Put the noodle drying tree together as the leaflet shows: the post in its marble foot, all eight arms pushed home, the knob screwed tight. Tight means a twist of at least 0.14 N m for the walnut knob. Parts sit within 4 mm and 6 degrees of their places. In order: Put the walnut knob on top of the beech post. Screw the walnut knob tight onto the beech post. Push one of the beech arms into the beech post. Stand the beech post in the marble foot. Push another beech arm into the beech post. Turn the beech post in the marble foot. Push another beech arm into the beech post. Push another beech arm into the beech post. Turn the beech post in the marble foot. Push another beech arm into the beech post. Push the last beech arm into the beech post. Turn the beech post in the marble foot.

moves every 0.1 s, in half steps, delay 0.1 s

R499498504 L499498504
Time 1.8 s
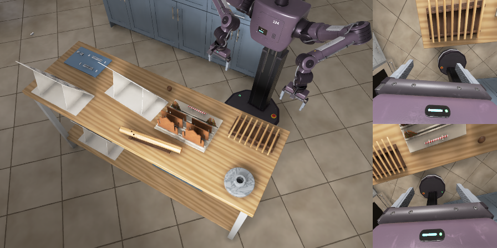C557 R539798547500600500424500565110e531724621 L637814487500600500424500565110e700723524

B502498500
B506492500
B511483500
R493502505 B517475500
B523468500
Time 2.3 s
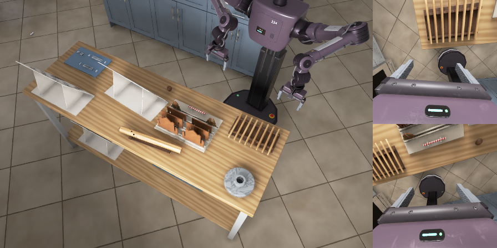C557 R532797548499600501424499565110e523724622 L630814487500600500424499565110e691723525

B528462500
B531456501
B534452501
B536449501
B537447500
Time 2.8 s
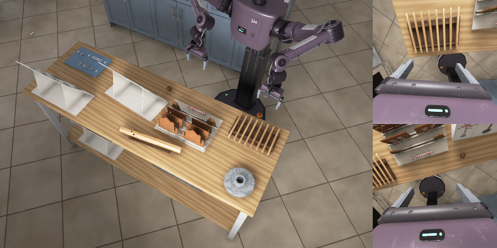C557 R501798550500600501424500565110e493724625 L599814490500600500424500565110e661723528

B538446500
B538446501
B537448501
B535451500
B531456500
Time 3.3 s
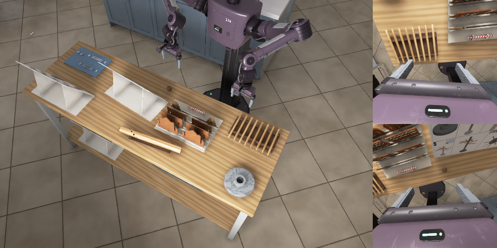C557 R465798554500600501424500565110e457724628 L563814494500600500424500565110e626723531

L505498503 B527461501
B523467501
B519474500
B513482500
B507489500
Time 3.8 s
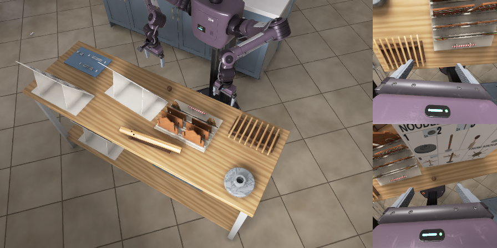C557 R444798556500600500424500565110e436723630 L542813496500600500424500565110e606723533

hold
hold
hold
hold
hold
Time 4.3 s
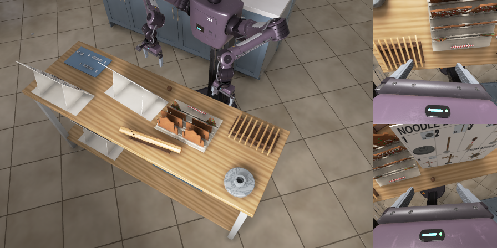C557 R445797556500600500424499565110e435724630 L543813496500600500424500565110e604723533

hold
hold
hold
hold
hold
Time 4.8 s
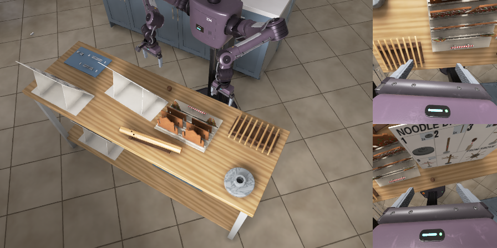C557 R444798556500600501424500565110e435724630 L542813496500600500424500565110e604723533

R510518510500496500496e500500502
R519540518500494500489e496498507
R530556524500490500500e498498510
R539568530498488500482e493508505
R546576534498488500500
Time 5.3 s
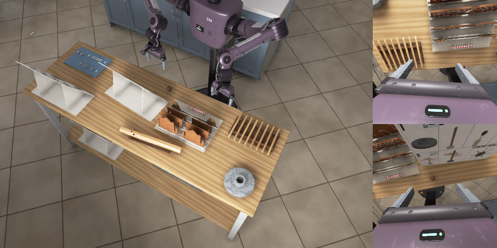C557 R450810560499600500419499559100e434724632 L542814496500600500424500565110e604724533

R547578532500488500485
R540584526500488500500
R535588521498490498494e489536475
R526592515
R518592512500498500495e484566468
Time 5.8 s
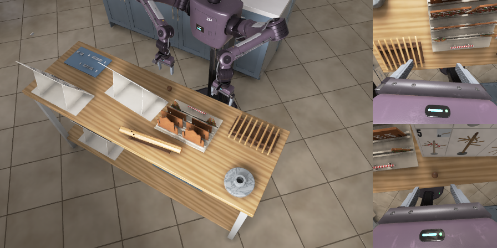C557 R461834566500600500414500551079e430734627 L542813495500600500424500565110e604723533

R511584508
R507572507498500500497
R505554507
R505540507500500500500
R503520505
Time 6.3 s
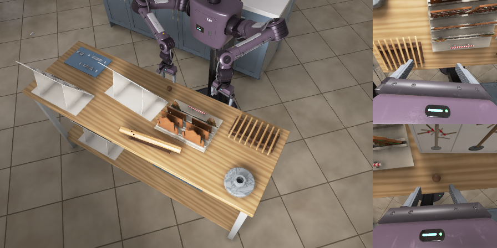C557 R463853567500600500414500551071e428747621 L542813496500600500424500565110e604724533

hold
hold
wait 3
R499498506
hold
R499498504
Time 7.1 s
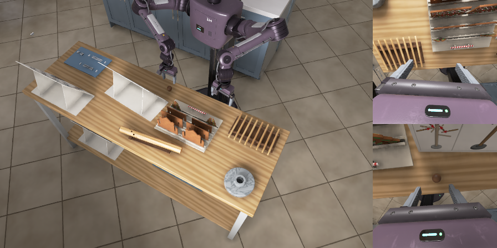C557 R463853568500600500414500551071e427747622 L542814496500600500424500565110e604724533

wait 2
R495530503500500500494e493532495
R489562504500500500490
R491574504e492562490
R495574503498500500486e491574496
R499574504e492580498
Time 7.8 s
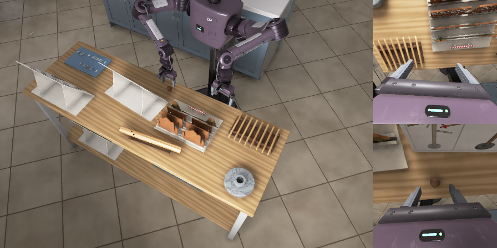C557 R462866568500600501414500551063e425761620 L542814496500600500424500565110e604724533

R499566504
R499540504
hold
hold
R499498504
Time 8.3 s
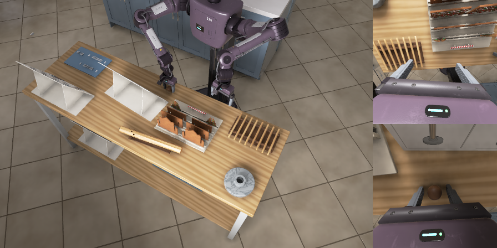C557 R461878568500600500414500551057e425769620 L542814496500600500424500565110e604723533

R499500504500500500487
R502500502
R502498500
hold
hold
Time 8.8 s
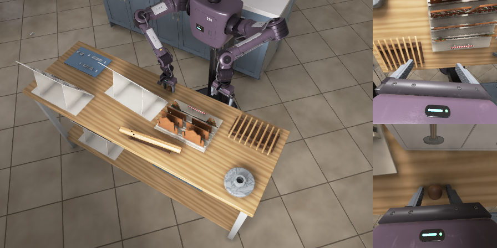C557 R462878568500600500414500551049e425769619 L542814496500600500424500565110e604723533

R502498502500500500460
R502498502500500500460
R500500502500500500490
R500500502500500500490
R500498502500500500490
hold
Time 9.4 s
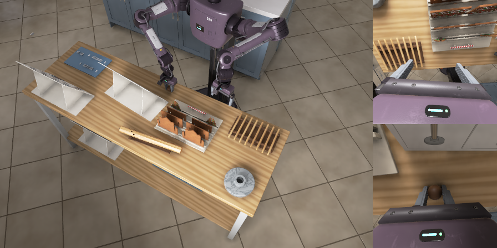C557 R462878567500600501414500551034e426769619 L542814496500600500424500565110e604723533

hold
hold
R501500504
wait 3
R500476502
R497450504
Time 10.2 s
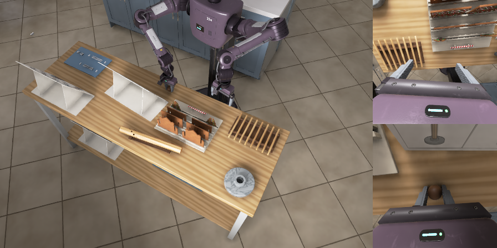C557 R462877568500600501414500551034e425768619 L542814496500600500424500565110e604723533

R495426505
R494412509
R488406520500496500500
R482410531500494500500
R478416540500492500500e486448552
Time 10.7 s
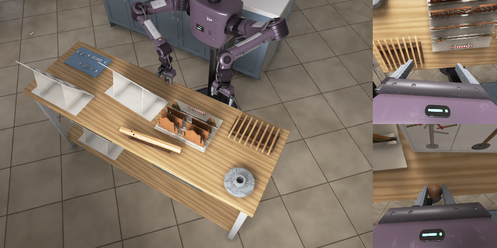C557 R459855570500600500413500549034e421756629 L542814496500600500424500565110e604723533

R476422548500492500490e493434558
R473426552500492500490
R473426554502490500490e497446565
R473426552502490500500e505442566
R474426550502492500500e511444569
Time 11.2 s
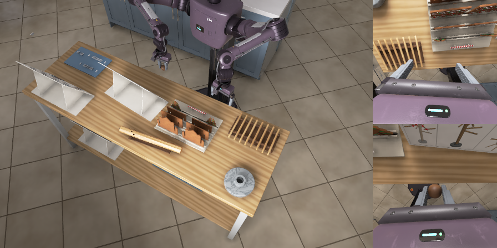C557 R452834583500600500409500542034e420740648 L542813496500600500424500565110e604723533

R480430549500492498500e513454566
R485438544500492500500e515460560
R487452536502494500500e518466544
R487464526502496500500
R491478513
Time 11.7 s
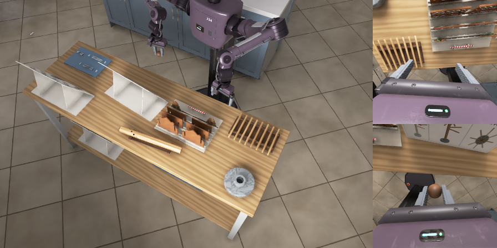C557 R448817595500600500407500536034e424730664 L542813496500600500424500565110e604724533

hold
hold
hold
hold
hold
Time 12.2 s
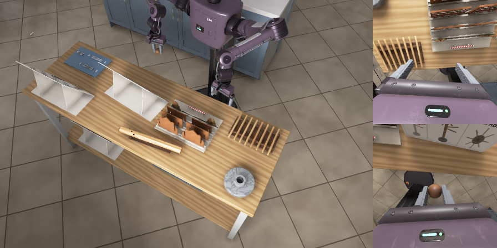C557 R447816595500600500406500535034e424730664 L542814496500600500424500565110e604724533

R502500502
R502500502
hold
hold
B500500497
B500500488
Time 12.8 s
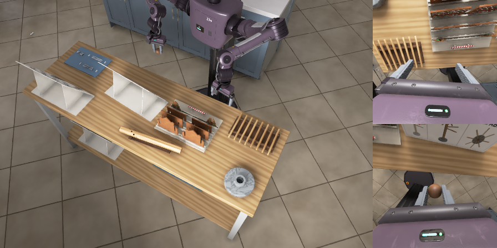C557 R447816595500600500407500536034e424730665 L541814496500600500424500565110e604724533

B501499476
B501499464
B501499454
B501499444
B502498436
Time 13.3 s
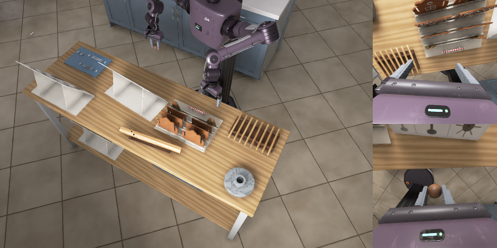C557 R441816610500600500413500549034e429730682 L519814497500600500434500576110e587724525

B502498431
B501498427
B501498425
B502498426
B502498429
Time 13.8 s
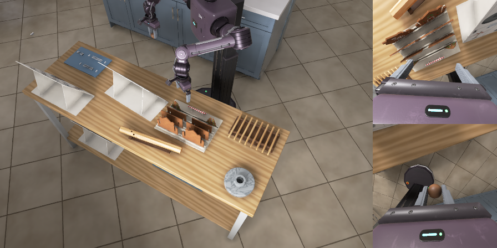C557 R436816640500600500430500572034e445730712 L480813510500600500458500591110e553724517

B501498434
B501498441
B501499449
B501499459
B501499470
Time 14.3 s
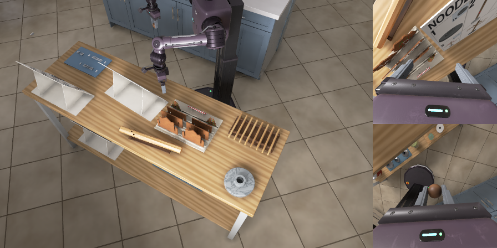C557 R438816663500600500447500585034e462730732 L453813527500600500479500598110e526724518

B501499482
hold
hold
hold
hold
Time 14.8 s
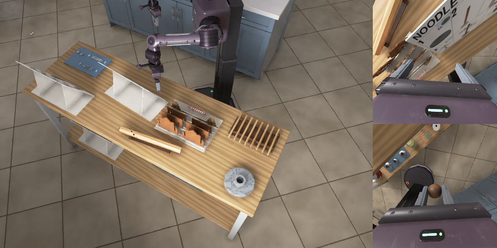C557 R439816666500600500450500587034e465730735 L450813529500600500482500598110e522724519

hold
hold
L517488487500506500496
L535478468500512500489e533492500
L549468451500516500500e547480511
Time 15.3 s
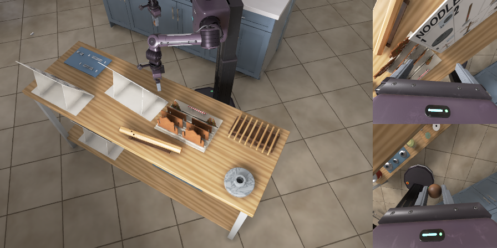C557 R439816667500600500450500586034e465730734 L453811526500600500486500599110e526723519

L557462438500520500482e551474518
L553466427500524500500
L541474416498526500495
L514488407498526500500
L489498402498526500495
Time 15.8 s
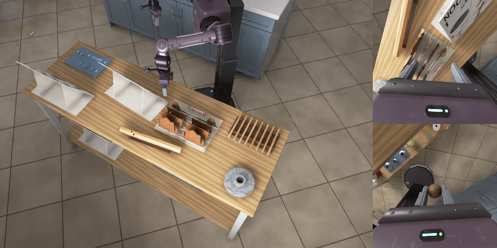C557 R439816666500600500450500587034e465730734 L464804504500600500509500600087e536719521

L472502403498526500500
L466502406498524500495
L465506407498524500500
L465512409500522500500
L461528421500514502500
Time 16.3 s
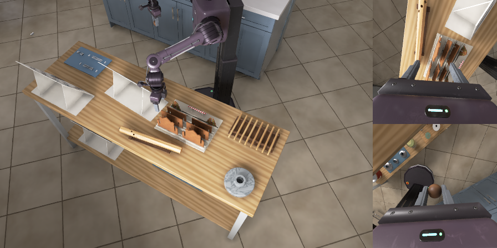C557 R439816666500600500450500586034e465730734 L454806477501600501532499595077e515721523

L456546432498508502495
L458554447
L462554458
L471544470
L482530480
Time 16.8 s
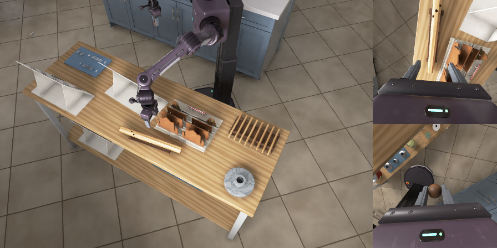C557 R439816666500600500450500587034e465730735 L443819461501600500535499594072e497735521

L492514490
hold
hold
hold
hold
